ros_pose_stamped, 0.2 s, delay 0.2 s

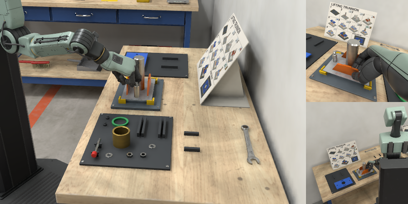R 512 163 924, -12 40 -91, 92 39 5, 15, tips 19 39 148, 30 73 150, 8 73 150, -14 48 79. Base. Camera 1238 -874 1512, -45 76 -47, 86 51 1
pose: {position: {x: 0.5120, y: 0.1633, z: 0.9237}, orientation: {x: -0.534, y: -0.818, z: -0.139, w: 0.162}}
gripper: {position: 0.0150}
thumb: {thumb_x: 0.0192, thumb_y: 0.0390, thumb_z: 0.1483}
index: {index_x: 0.0303, index_y: 0.0730, index_z: 0.1496}
middle: {middle_x: 0.0083, middle_y: 0.0732, middle_z: 0.1501}
ring: {ring_x: -0.0135, ring_y: 0.0480, ring_z: 0.0794}
base: {forward: 0.0000, left: 0.0000, turn_left: 0.000}

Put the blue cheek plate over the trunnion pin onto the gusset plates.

pose: {position: {x: 0.5138, y: 0.1385, z: 0.9815}, orientation: {x: -0.535, y: -0.818, z: -0.138, w: 0.160}}
thumb: {thumb_x: 0.0193, thumb_y: 0.0384, thumb_z: 0.1482}
index: {index_x: 0.0307, index_y: 0.0727, index_z: 0.1500}
middle: {middle_x: 0.0083, middle_y: 0.0731, middle_z: 0.1501}
ring: {ring_x: -0.0135, ring_y: 0.0486, ring_z: 0.0790}
base: {forward: 0.0001, left: 0.0000, turn_left: 0.000}
